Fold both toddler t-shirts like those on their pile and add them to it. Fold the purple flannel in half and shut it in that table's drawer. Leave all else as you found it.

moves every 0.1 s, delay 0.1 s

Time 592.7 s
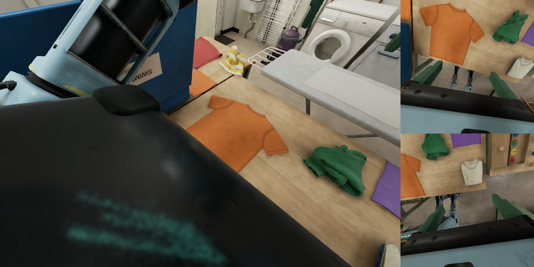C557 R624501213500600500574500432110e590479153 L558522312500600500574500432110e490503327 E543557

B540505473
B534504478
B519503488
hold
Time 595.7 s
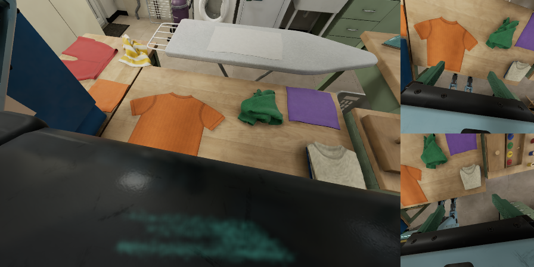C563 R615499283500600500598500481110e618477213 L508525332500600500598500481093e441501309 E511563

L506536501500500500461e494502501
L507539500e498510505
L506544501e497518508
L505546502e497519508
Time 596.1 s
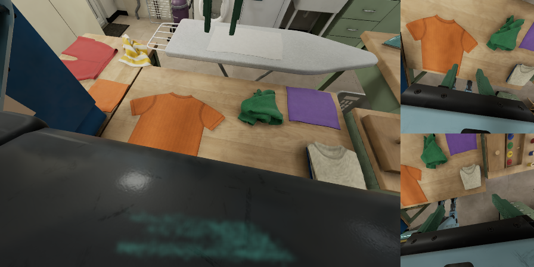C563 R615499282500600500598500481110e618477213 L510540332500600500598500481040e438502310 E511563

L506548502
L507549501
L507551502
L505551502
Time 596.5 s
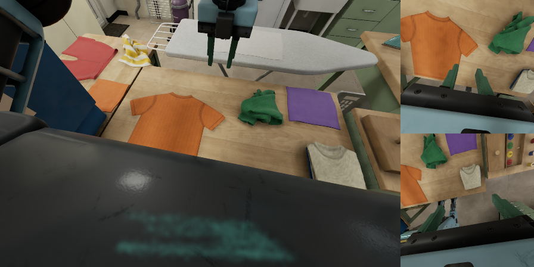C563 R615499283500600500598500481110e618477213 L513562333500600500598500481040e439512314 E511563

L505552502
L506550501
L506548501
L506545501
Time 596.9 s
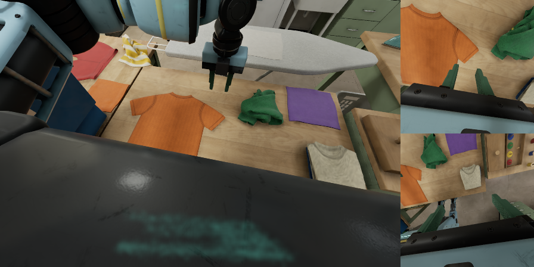C563 R615499283500600500598500481110e618477213 L515584334500600499598500481040e441525317 E511563

L506543501500501499500
L505541501
L505537500e508518500
L505533500e509515499
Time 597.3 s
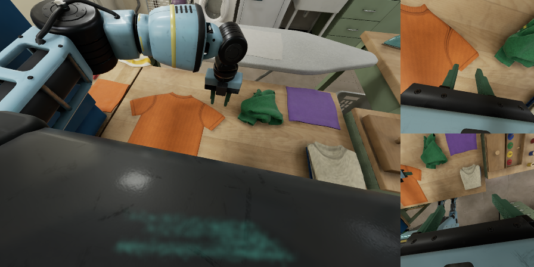C563 R615499283500600500598500481110e618477213 L518603334500600499598500480040e443536317 E511563

L504528500
L503521499
L501513499
hold
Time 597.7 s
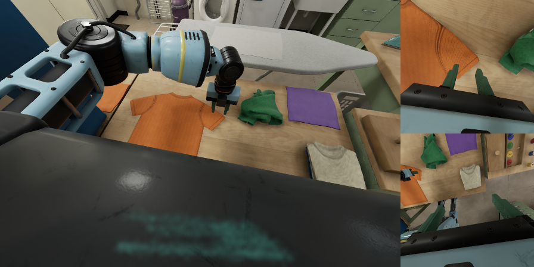C563 R615500283500600500598500481110e618477213 L520616334500600499598500480040e447542317 E511563

hold
hold
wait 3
R501500499
R502501498501500501500
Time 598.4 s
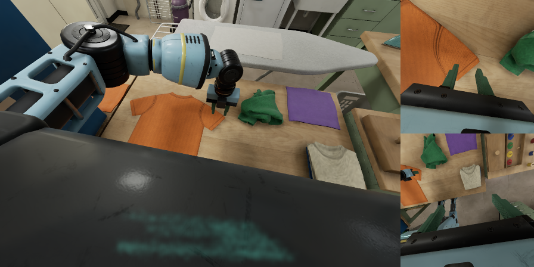C563 R615500283500600500598500481110e618477213 L520617334500600499598499480040e447543317 E511563

R503501498503500501500
R504501497503500501500
R505502496503500502500
R506503496504499503500
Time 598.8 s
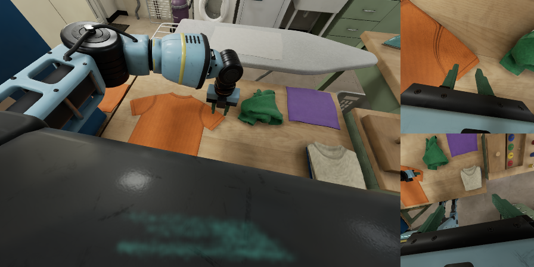C563 R617500281498600503598502481110e619479211 L520617334500600499598499480040e447543317 E511563

R506503496505499503500
R506503495506500503500
R506504494507500503500
R507504494508499504500
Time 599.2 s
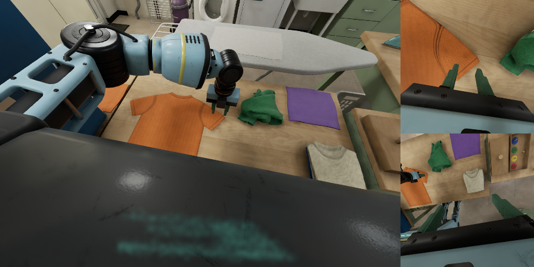C563 R619501279494599511598508482110e623483206 L520617334500600499598499480040e447543317 E511563

R507505495508498504500e515522489
R506506496508498504500
R505506496510498504500
R505506496511498505500
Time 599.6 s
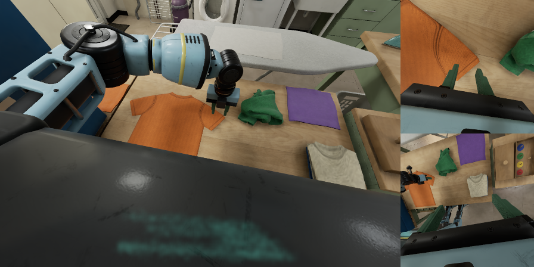C563 R622504277487596524598516486110e629492201 L520617334500600499598499480040e446543317 E511563

R503506497511498505500
R502506499511498505500
R500506500512497506500
R499506501513496506500
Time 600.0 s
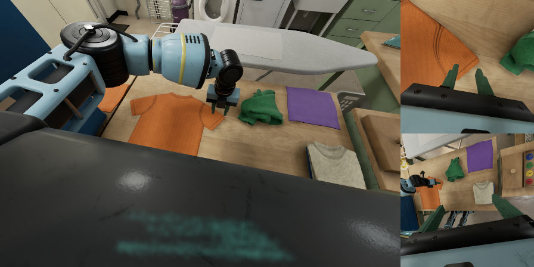C563 R624506276479590539596526493110e636505196 L520617334501600499598499480040e447543317 E511563

R497505503514496506500
R495505504515496506500
R493505506514496507500
R492507509513497507500
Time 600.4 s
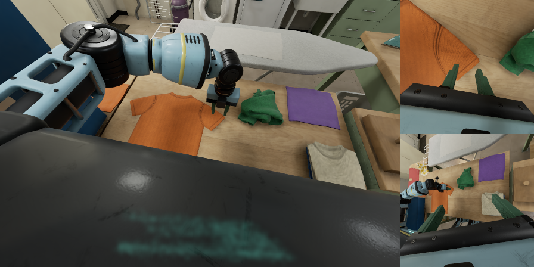C563 R622509278468577556594535505110e641523196 L520617334500600499598499480040e447543317 E511563

R490510512512497508500e504542514
R487513515510497509500e502544520
R485517519507498511500e500543526
R480525525502498512500e497543531 L500502500
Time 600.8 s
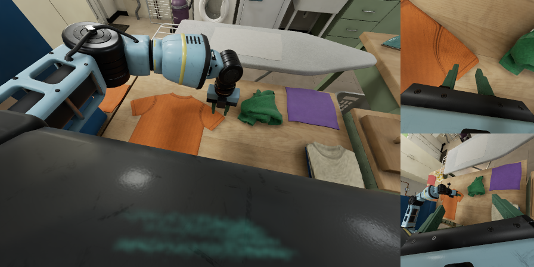C563 R617514284457562566588545516110e643542203 L520617334501600500598499480040e447543317 E511563

R475530530498498513500e493539535
R467536535493498514500e490537538
R460544537488498514500e487535539
R455544535485498513500e485530538
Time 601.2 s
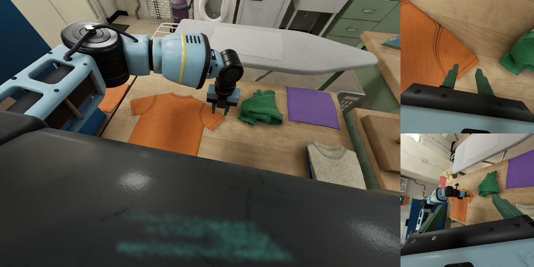C563 R604528297443556560576563514110e640559217 L520617334500600499598500480040e447543317 E511563

R452542530484497511500e483525537
R448541526482497508500e482520536
R445540522482497506500e480517535
R443538517482497504500e479515534
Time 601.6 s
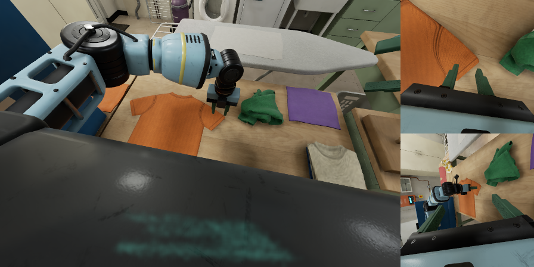C563 R582546310433560543566575499110e632570234 L520616334500600500598500480040e447543317 E511563

R441537512482496502500
R439534508483496500500
R439532503484496498500
R439530498485496496500e475505530
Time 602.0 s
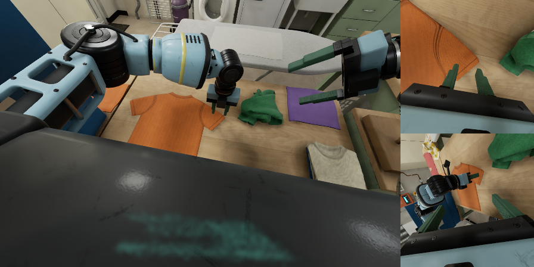C563 R556562314430568522565574483110e622576249 L520617334500600499598500480040e447543317 E511563

R440529494487496495500e475502529
R442527490488496493500e474501528
R445527486489496492500e473500527
R447525483491496491500e472499525
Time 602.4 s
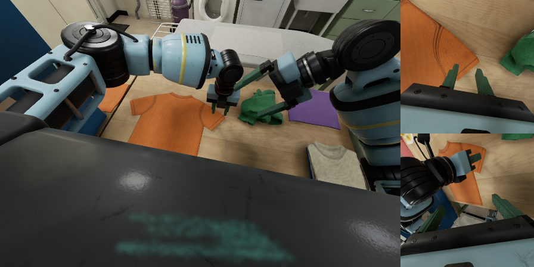C563 R530575311436576503573563473110e611577262 L520617334500600499598500480040e447543317 E511563

R451525480492496490500e472498523
R456524478494497489500e473496522
R460525477495497489500e474495520
R464523476497497489500e474494518
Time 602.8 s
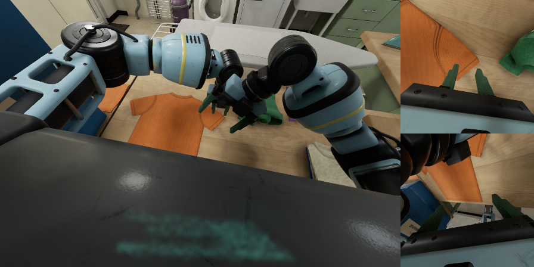C563 R509586302449585491583547471110e598576273 L520617334500600499598500480040e447543317 E511563

R468522476498497489500e474493516
R473522476499498489500e475493515
R477522477500498489500e476493513
R481521478501498489500e476492512
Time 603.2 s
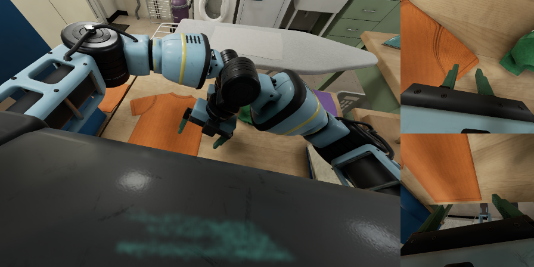C563 R496596291464593487591531473110e587573280 L520617334500600499598500480040e447543317 E511563

R484520480502498490500e478492510
R488519481502498490500e479493509
R491517483502499491500e481493508
R493517485503499492500e482493507
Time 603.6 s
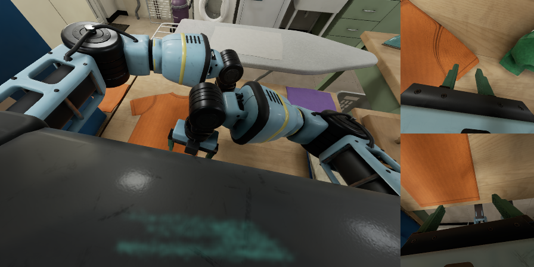C563 R490605283480597489596517477110e577570285 L520617334500600499598499480040e447543317 E511563

R494516486504499492500e483493506
R496514488504499493500e484493505
R497512490503499494500e487494504
R499511491503499495500e488495503
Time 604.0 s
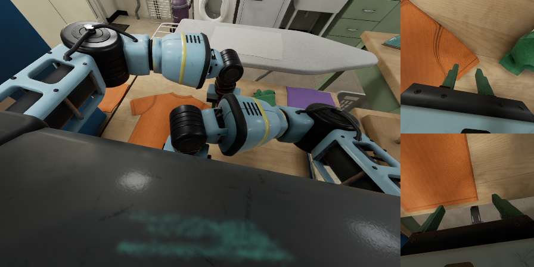C563 R488611277491599494597507479110e569567287 L520617334500600499598499480040e447543317 E511563

R500509493503499495500e490496503
R500508494502500496500e491497502
R500507496502500497500e493497501
R500505497502499498500e495497501
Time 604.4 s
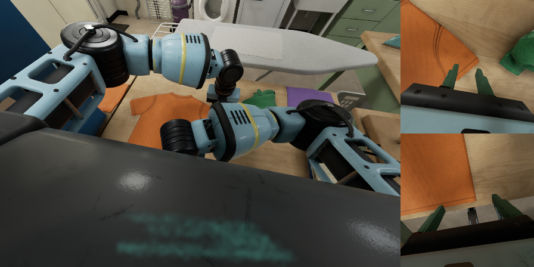C563 R487615274498600498598502479110e565565288 L520616334500600499598499480040e447543317 E511563

R500503498501499498500e496498501
R500501499e498499501
hold
hold
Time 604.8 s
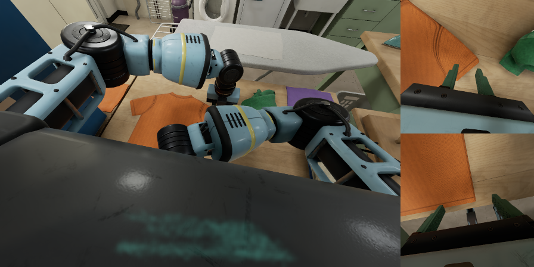C563 R487616273500600500598500480110e563564289 L520617334500600499598499480040e447543317 E511563

hold
R500502499500500500460 L500502500
R500505499500500500460 L500504500
R500506499500500500460 L500506500
R500506499500500500460 L500507500
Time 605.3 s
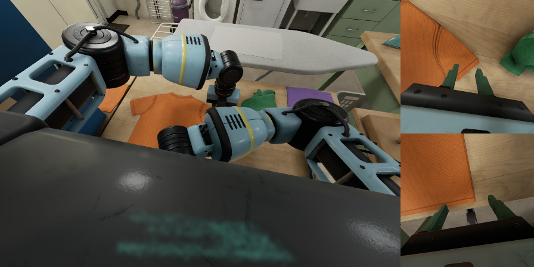C563 R487617273500600500598500480093e563565289 L520617334500600499598499480040e447543317 E511563

R500507499500500500460 L500508500
R500508499500500500466 L500508501
R500509500 L499508501
R500508500 L500508500
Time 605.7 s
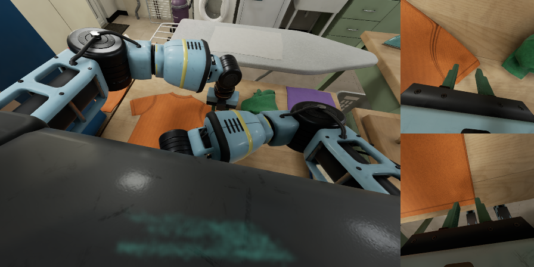C563 R487621272500600500598500480030e563566288 L520621334500600499598499480040e447545316 E511563

R500507500 L500508500
R500507500 L501507500
R500506500 L501506500
R500505500 L500505500
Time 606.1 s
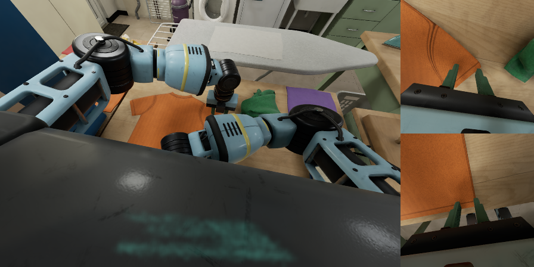C563 R487624272500600500598500480030e563568287 L520624334500600499598499480040e448547316 E511563

R501505500 L500505500
R501506501 L500505500
R500505501 L500505500
R499504500 L500504500
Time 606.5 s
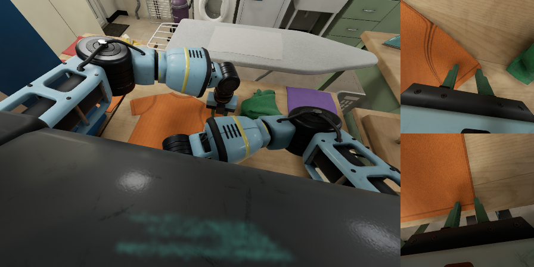C563 R488626273500600500598500480030e563569287 L520626334500600499598499480040e448549316 E511563

R499503499 L500503500
R500503499 L500503499
hold
hold
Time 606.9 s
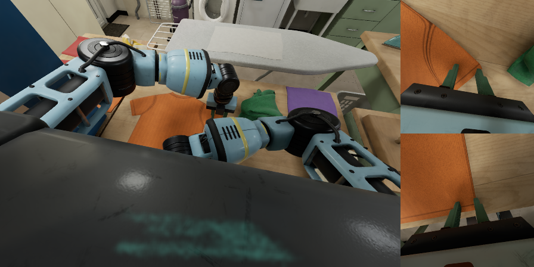C563 R487627273500600500598500480030e563570287 L520627334501600500598499480040e448550316 E511563

R500502499500500500497 L499502500500500500497
Le502497500
L500502500500500500497
R501501500500500500497
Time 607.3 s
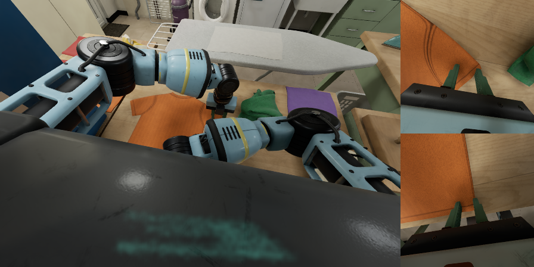C563 R487628273500600500598500480027e563570287 L520628335501600500598499480034e448549316 E511563

L500502500500500500497
R501502501500500499497
L500502500500500501497
R501501500500500499497
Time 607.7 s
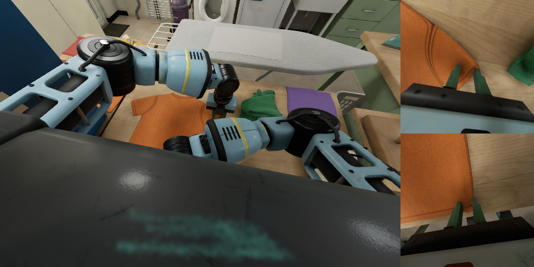C563 R487628273500600500598500480022e563570287 L520628335501600500598499480029e449549316 E511563

L499502500500500500497
R501502500500500500497
L499502500500500500497
R500501500500500500497
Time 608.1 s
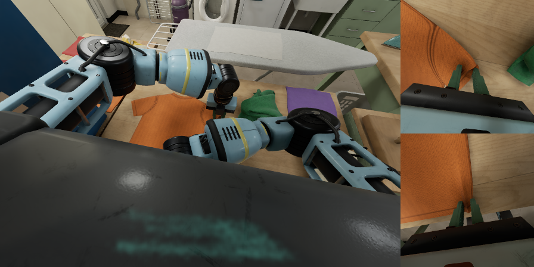C563 R487628273500600500598500480016e563570287 L520628334500600500598500480023e449549316 E511563

L500502500500500500497
R501502501500500499497
L499502500500500500497
R501501500500500500497
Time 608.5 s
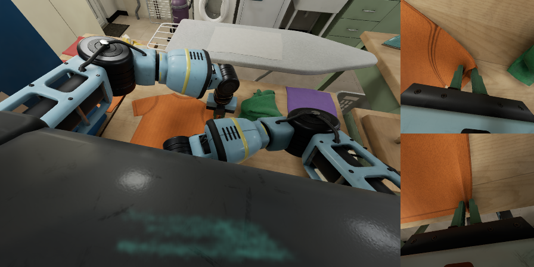C563 R487628273500600500598500480011e563570287 L520628334501600500598499480018e449549316 E511563

L500502500500500501497
R500502500499500500497
L500502500500500500497
hold
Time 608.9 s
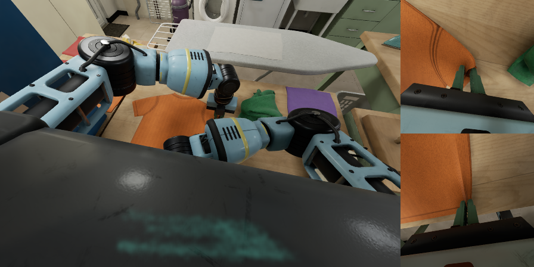C563 R487628273500600500598500480004e564570287 L520628334500600500598500480012e449549316 E511563

L499502501500500500497
hold
R501502501500500499507 L499502500500500500497
hold
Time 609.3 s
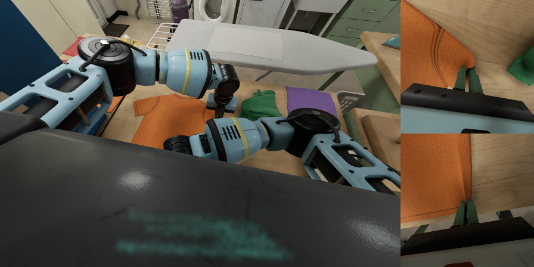C563 R487628273500600500598500480004e563570287 L520628334500600500598500480005e449549316 E511563

R500502500500500500507
hold
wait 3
R505499500500500500504 L504497500500500500497
R511496499 L508492499
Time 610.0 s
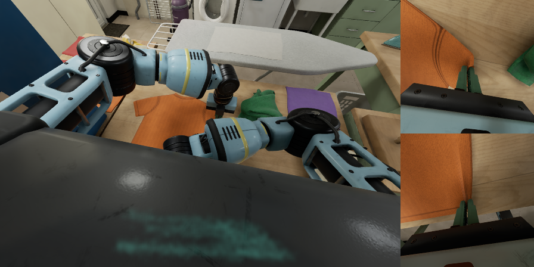C563 R487628273500600500598500480005e563570287 L520628334500600500598500480005e449549316 E511563

R514494498 L511488498
R515493497 L513487498500499500504
R515494496 L513489498
R516496496e514494501 L513490497
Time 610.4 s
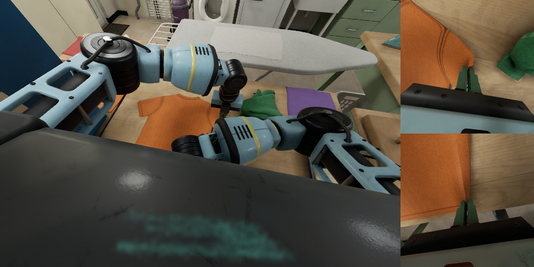C563 R494625272500600500598500480004e569569286 L525623334500600500598500480004e452547316 E511563

R516496496 L514491497
R517496496 L515491496
R518496495 L516490497
R519498495 L516491497
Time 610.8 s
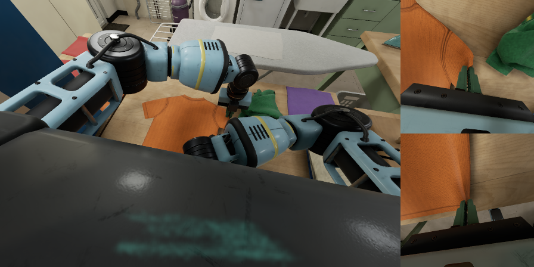C563 R501623270500600500598500480004e575567286 L531618332500600500598500480004e457545314 E511563

R519498496 L515492497
R519498497 L514493497
R517498497 L514493496e514495496
R515498496 L513494497e513495495
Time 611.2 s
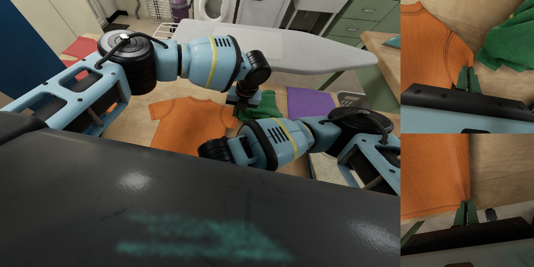C563 R509622268500600500598500480004e584566284 L538615331500600500598500481004e463544313 E511563

R513499497 L511496498e511498496
R510500499 L509498498e509499496
R505500499
R501499500
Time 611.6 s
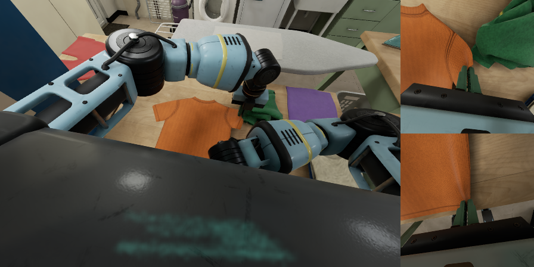C563 R514622267500600500598500480004e589565283 L542613330500600500598500480004e468543311 E511563

L500501500
hold
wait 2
R500500500
R499500500500500499500 L497498500499500499500
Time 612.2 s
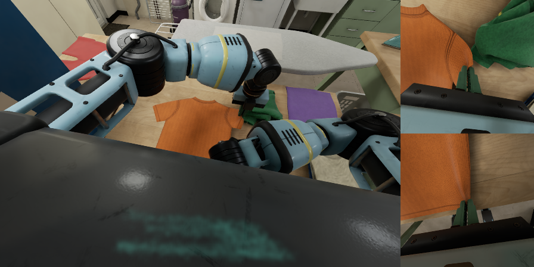C563 R514622267500600500598500480004e590565282 L542613330500600500598500480004e469543311 E511563

R497499500500500498500 L493495501499500498500
R495498501499500496500 L489491503499500497500
R494498502499500495500 L486489504499500496500
R492498501499500495500 L483490504499500495500
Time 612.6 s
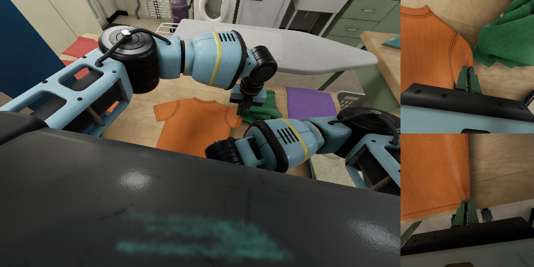C563 R513621267503600499598497480004e587565284 L539611330503600499598497480004e464542313 E511563

R492498500499500496500 L482492504499500495500
R493499501499500495500 L482494503499500495500
R494500501499500494500 L483496503498500494500
R494500501499500494500 L483499503498500494500
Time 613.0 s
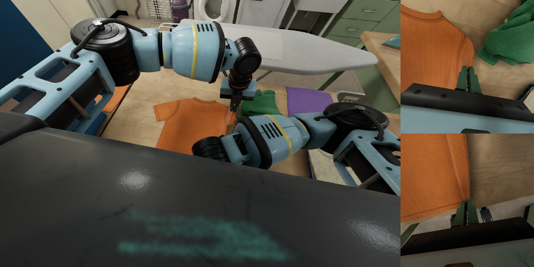C563 R510621268511599498597489480004e579564286 L532608332510599498597489480004e452541316 E511563

R494501502499500494500 L482500504498500494500
R494501502499500494500e483495505 L482499505499500494500e472500503
R495501501499500494500e482491506 L483499505499500494500
R495500501499500494500e482490506 L483499503498500494500
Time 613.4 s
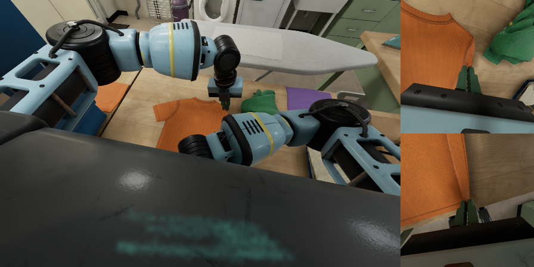C563 R507621268519598496596480481004e572563288 L524607334519598496596480481004e439542317 E511563

R496501500498500494500e483491505 L484500502498500494500
R496502500498500494500e483490504 L484501503499500494500
R496502500499500494500e482490504 L484503503499500494500
R496501501499500494500e482491503 L485506503498500493500
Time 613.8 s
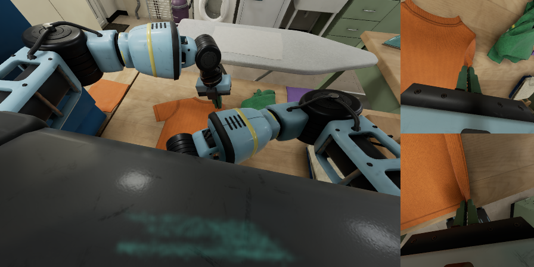C563 R505621269528596494594471481004e564559290 L517607335528596494594471481004e428543317 E511563

R496502501498500493500e483492502 L485509503498500493500
R497502501498500494500e484494501 L485509503499500494500
R498502501499500494500 L486511502499500494500
R498501501499500494500 L487512502499500494500
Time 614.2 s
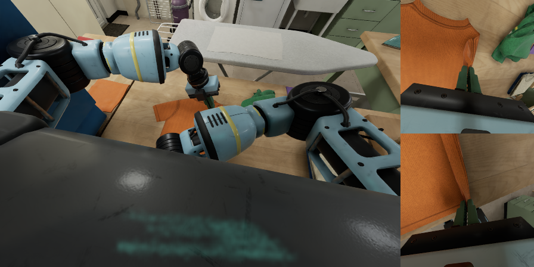C563 R504622269537592492591462482004e557556291 L510610336537592492591462482004e418548315 E511563

R497501501499500494500 L487511503499500494500
R497502501499500493500 L487512502498500493500
R497503500499500494500 L486513503498500493500
R498503500499500494500 L486515504499500494500
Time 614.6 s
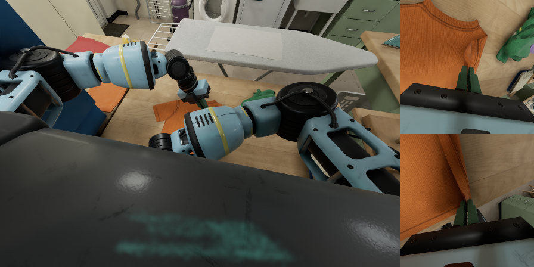C563 R502623269546588491586453482004e550556291 L505615337546588490586453483004e410553312 E511563

R498503500499500494500 L487516504499500494500
R498502501499500494500 L488515503499500495500
R498502500499500495500 L490512502499500495500
R499501500499500497500 L494508501
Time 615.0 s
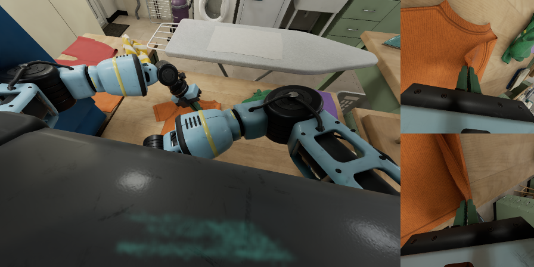C563 R501624269554584489582445483004e545557290 L499621338554584489582445484004e404559308 E511563

L497504500500500498500
R500500500
hold
hold
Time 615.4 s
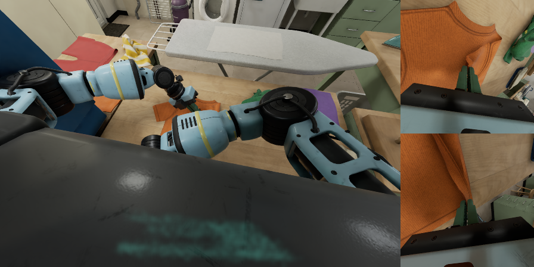C563 R501624269556582488580443484004e543558289 L497623339557582488580442483004e402561307 E511563

hold
R497500501
R494500501500500499500e496506497
hold
hold
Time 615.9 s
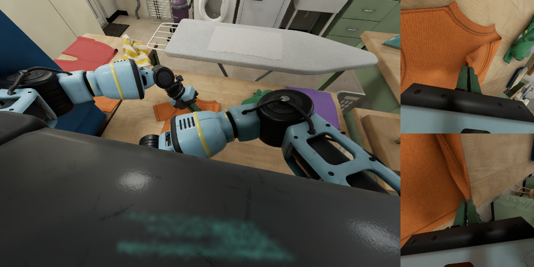C563 R500624270556582488580442484004e542559289 L497624339557582488580442483004e402561307 E511563

R500500500
hold
R500500500500500500516 L500500500500500500518
hold
hold
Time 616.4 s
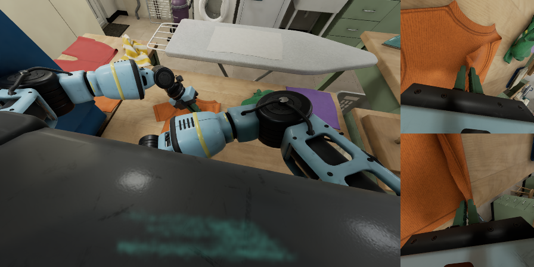C563 R500624270556582489580442484012e542559288 L497624339556582488580442483017e402561307 E511563

hold
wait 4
R499499500500500501500 L499498501500500503500
R498497500500500502500e500491503 L497496501501500506500
R496495501501500505500e501486504 L495495501502500508500e504486506
